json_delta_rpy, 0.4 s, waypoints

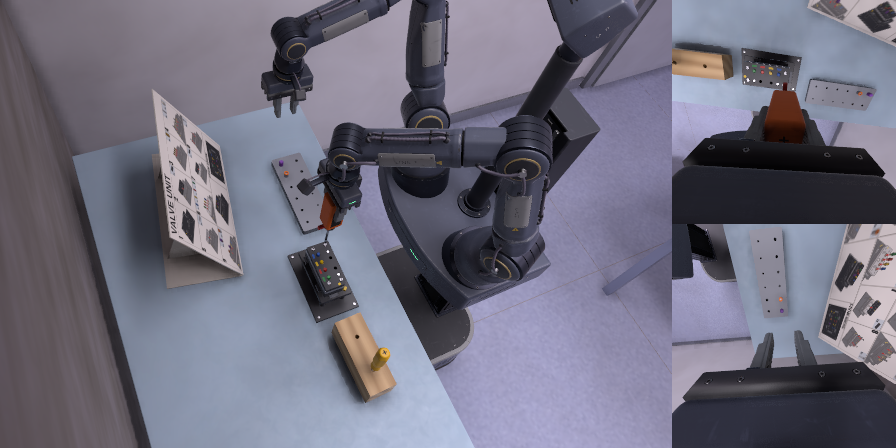R 383 -337 289, 0 0 -100, 100 -1 0, 29. L 388 -41 292, 0 0 -100, 4 -100 0, 42. Base. Camera 773 490 1349, -30 -40 -86, -90 42 12

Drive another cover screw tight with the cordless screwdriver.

{"left": {"position": {"x": -0.3, "y": 0.2, "z": -2.5}, "grip": 0.29}, "base": {"forward": -0.1, "left": 0.0, "turn_left": 0.0}}
